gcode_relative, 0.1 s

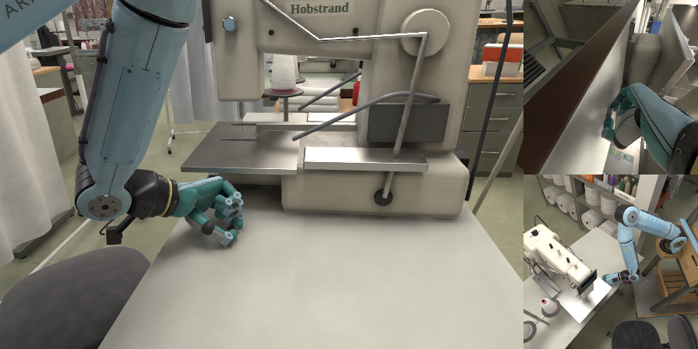R 723 90 4, 52 -63 -58, 77 64 0, 6, tips 18 31 106, 18 61 108, 6 44 68, -9 40 60, -21 40 54. Camera 436 -364 361, 54 73 -42, 80 -61 -3

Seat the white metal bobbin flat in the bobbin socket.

G91 G1 X-5.0 Y4.0 Z2.7 A0.0 B0.0 C0.0 S4.5
M100 (thumb) -1.2 -1.5 0.1
M100 (index) -0.9 1.0 1.0
M100 (ring) -0.9 0.9 0.4
